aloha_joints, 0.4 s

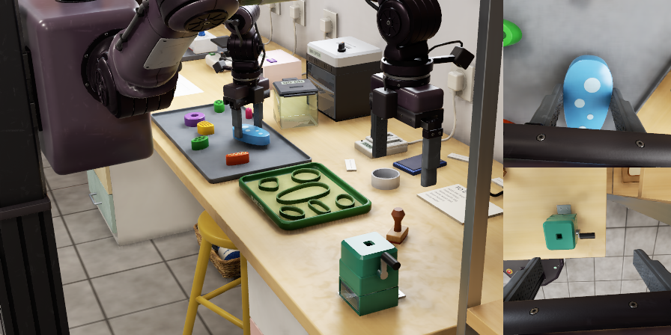R joints 2 126 -1 101 -84 36 103, 380 -482 264, 0 0 -100, 0 -100 0, 110. L joints 109 52 -126 96 -68 9 59, 494 314 37, 0 0 -100, 95 31 0, 54. Torso joints 650. Base. Camera -243 -1351 713, 37 84 -39, 91 -42 -4
[1.902, 0.914, -2.199, 1.671, -1.191, 0.158, 1.035, 0.49, 0.042, 2.199, -0.010, 1.771, -1.466, 0.622, 1.789, 1.00, 0.650, 0.000, 0.000, 0.000]

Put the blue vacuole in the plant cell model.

[1.971, 0.886, -2.153, 1.730, -1.270, 0.200, 0.973, 0.40, 0.041, 2.199, -0.010, 1.771, -1.465, 0.622, 1.789, 1.00, 0.650, 0.000, 0.000, 0.000]
